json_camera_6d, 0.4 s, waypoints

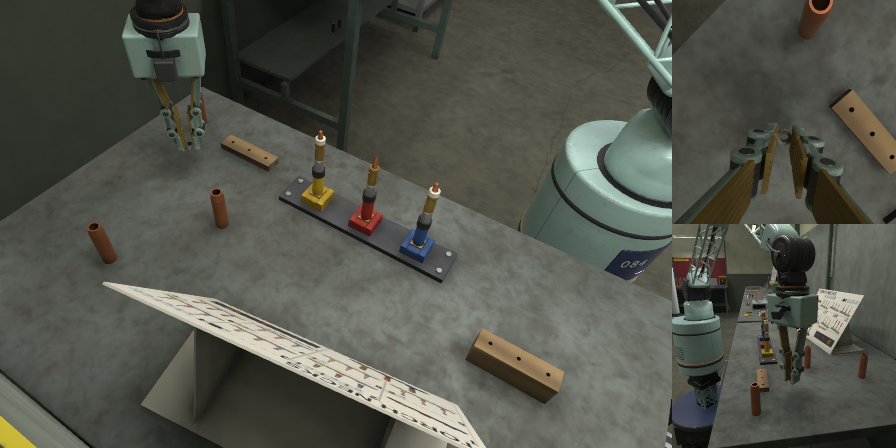R -302 -175 953, -6 65 76, 99 -7 14, 16. Base. Camera 699, 6 -64 -76
{"arm": {"position": [-0.302, -0.175, 0.953], "rotation": [-0.141, -0.760, 0.634, 0.988, -0.069, 0.136], "gripper": 0.016}, "base": [0.000, 0.000, 0.000]}

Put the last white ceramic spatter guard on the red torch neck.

{"arm": {"position": [-0.185, -0.181, 0.864], "rotation": [-0.140, -0.762, 0.632, 0.988, -0.067, 0.138], "gripper": 0.000}, "base": [0.000, 0.000, 0.000]}
